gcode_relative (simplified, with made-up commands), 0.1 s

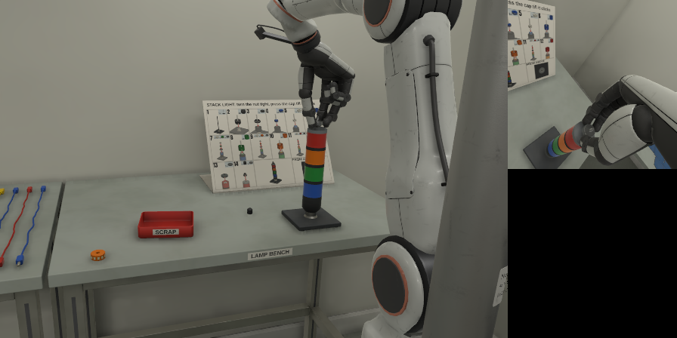R 585 -294 273, -2 0 -100, 8 -100 -1, 16, tips 22 47 176, 34 85 178, 9 85 177, -14 57 89, -30 56 80. Camera -216 487 461, 77 -57 -28, -58 -81 4

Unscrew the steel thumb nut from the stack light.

G91 G1 X-0.6 Y0.1 Z0.3 A0.0 B0.1 C8.4 S1.6
M100 (ring) -0.5 0.5 -1.1
